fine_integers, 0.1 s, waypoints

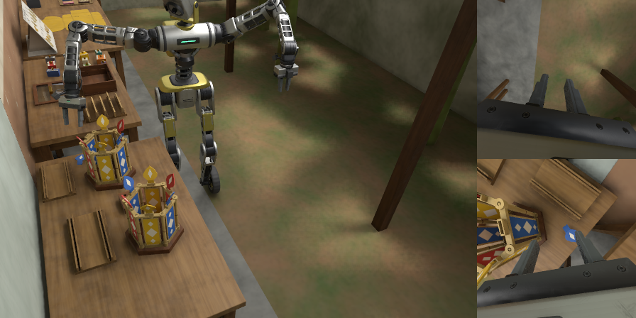R 320 -605 229, 35 -15 -93, -58 -81 -8, 64. L 452 393 340, 1 0 -100, -7 100 0, 30. Base. Camera 1920 -434 1233, -72 30 -63, 34 94 5
32016,-60533,22889,28939,-9438,5959,6381,45212,39310,33970,-1111,31317,39,2962,0,0,0

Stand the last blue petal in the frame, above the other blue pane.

31010,-61785,16817,28630,-6212,8982,6381,45250,39247,33955,-1012,31353,-50,2962,-1,1,8
